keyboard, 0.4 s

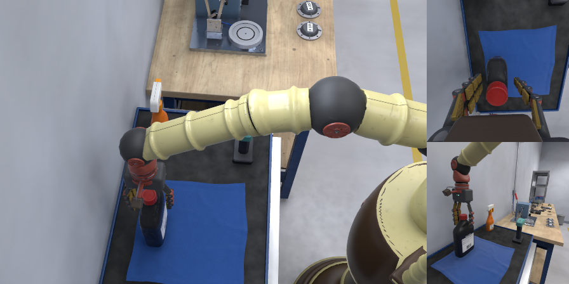R -152 1162 542, 0 100 1, 100 0 -9, 81. Camera 1344, 1 85 53, 100 -1 0

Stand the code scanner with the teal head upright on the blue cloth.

> d24 r71 w25 z8
